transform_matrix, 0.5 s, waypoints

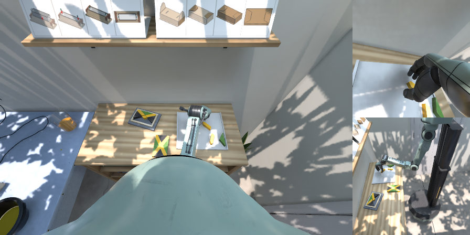R 626 -160 90, 0 1 -100, 79 -62 0, 42, tips 19 26 149, 31 86 149, 8 87 150, -13 48 79. Base. Head 0 56. Camera 101 0 891, 56 0 -83, 0 -100 0
matrix: 0.616 0.788 0.002 0.626 0.788 -0.616 0.007 -0.160 0.007 -0.002 -1.000 0.090; gripper: 0.042; thumb: 0.019 0.026 0.149; index: 0.031 0.086 0.149; middle: 0.008 0.087 0.150; ring: -0.013 0.048 0.079
base: 0.000 0.000 0.000
head: -0.002 0.977

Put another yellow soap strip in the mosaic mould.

matrix: 0.664 0.748 0.001 0.614 0.748 -0.664 -0.001 -0.224 0.000 0.001 -1.000 0.063
head: 0.001 0.978
